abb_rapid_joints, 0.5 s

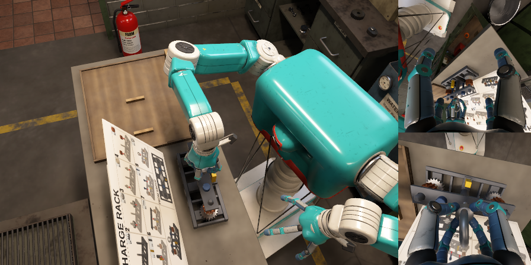R joints 110 36 -68 87 -72 100 -142, 445 -42 144, 0 0 -100, 77 64 0, 26, tips 0 -21 121, 20 0 121, 0 18 120, -19 0 120. L joints 142 94 -106 128 -51 69 129, 351 231 188, 18 -36 -92, 33 90 -28, 126, tips 0 73 123, 73 0 123, 0 -73 123, -73 0 123. Torso joints 305. Camera 699 290 1005, -31 -43 -85, -85 53 3
T_ROB_R: MoveAbsJ [110.0,35.7,-67.9,86.8,-72.0,100.2,-142.5], vmax, fine, tool0;
T_ROB_R: g_MoveTo 26.3;
T_ROB_R: Set_thumb [0.0,-21.4,121.1];
T_ROB_R: Set_index [20.4,0.0,120.5];
T_ROB_R: Set_middle [0.0,18.3,120.1];
T_ROB_R: Set_ring [-18.7,0.0,120.2];
T_ROB_L: MoveAbsJ [142.2,94.3,-105.8,128.5,-50.9,69.0,129.1], vmax, fine, tool0;
T_ROB_L: g_MoveTo 126.1;
T_ROB_L: Set_thumb [0.0,72.7,123.1];
T_ROB_L: Set_index [72.8,0.0,123.1];
T_ROB_L: Set_middle [0.0,-72.8,123.1];
T_ROB_L: Set_ring [-72.8,0.0,123.1];
Set_torso [305.0];

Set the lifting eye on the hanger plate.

T_ROB_R: MoveAbsJ [109.3,35.6,-68.1,87.6,-72.5,99.5,-141.9], vmax, fine, tool0;
T_ROB_R: g_MoveTo 11.5;
T_ROB_R: Set_thumb [0.0,-7.5,114.2];
T_ROB_R: Set_index [0.6,-4.0,108.8];
T_ROB_R: Set_middle [3.0,5.2,114.0];
T_ROB_R: Set_ring [-3.7,-5.0,112.2];
